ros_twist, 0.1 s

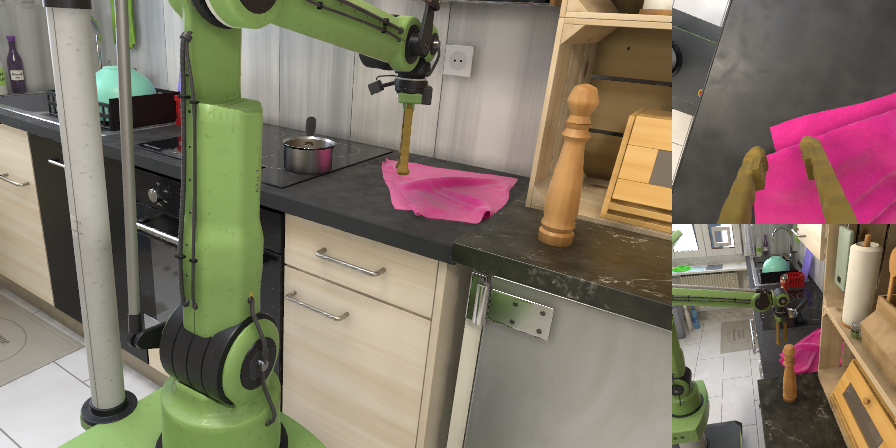R 620 42 999, 0 0 -100, 84 54 0, 32. Camera -431 -527 1312, 76 54 -36, 59 -81 5

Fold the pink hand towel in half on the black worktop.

twist: {linear: {x: 0.023, y: 0.009, z: -0.116}, angular: {x: 0.00, y: 0.00, z: 0.00}}
gripper: {position: 0.028}
